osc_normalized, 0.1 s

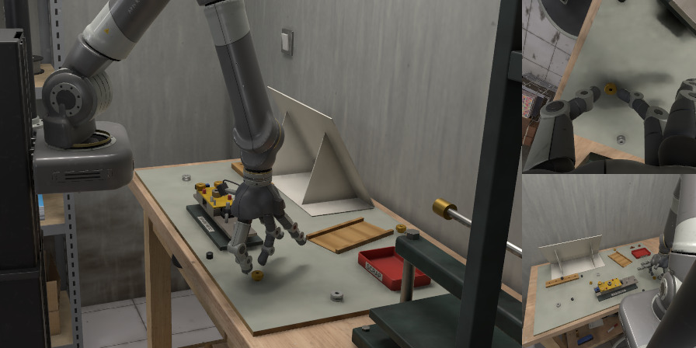R 404 -188 60, 0 1 -100, 81 59 1, 28, tips 0 -27 176, 30 121 160, 0 24 178, -30 125 157. Base. Camera 55 -1498 707, 25 91 -32, 97 -25 3

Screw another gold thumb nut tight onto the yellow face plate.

[0.000, 0.000, 0.000, 0.000, 0.000, 0.000, 0.63, 0.000, -0.007, 0.000, 0.000, 0.000, 0.000, 0.000, 0.008, 0.001, 0.000, 0.000, 0.000, 0.000, 0.000, 0.000]
